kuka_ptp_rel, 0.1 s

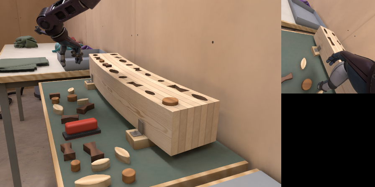R joints 76 23 -123 122 18 -79 114, 391 -10 921, 2 1 -100, 99 13 2, 59, tips 12 3 104, 20 75 105, 5 75 105, -9 34 54, -18 32 49. Torso joints 790. Base. Camera -178 -921 1126, 70 64 -31, 68 -73 1

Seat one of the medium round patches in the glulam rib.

PTP_REL {A1 -3.24, A2 -0.47, A3 -1.26, A4 -0.61, A5 -3.77, A6 0.24, A7 -0.64}
GRIP(58.9)
SET_little({little_x -0.4, little_y 0.5, little_z 1.0})
